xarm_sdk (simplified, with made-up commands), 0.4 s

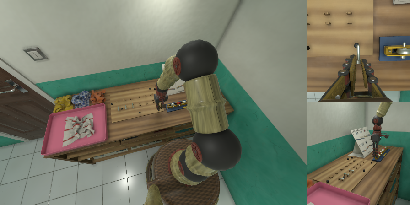R 480 11 89, 1 1 -100, 1 -100 -1, 13. Base. Camera 43 175 931, 50 -13 -85, -25 -97 0
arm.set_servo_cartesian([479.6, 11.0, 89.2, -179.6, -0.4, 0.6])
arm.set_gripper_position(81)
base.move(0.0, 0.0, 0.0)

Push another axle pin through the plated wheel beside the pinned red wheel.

arm.set_servo_cartesian([439.4, -66.5, 89.9, -180.1, -0.2, 1.2])
arm.set_gripper_position(47)
base.move(0.0, -0.1, 0.0)
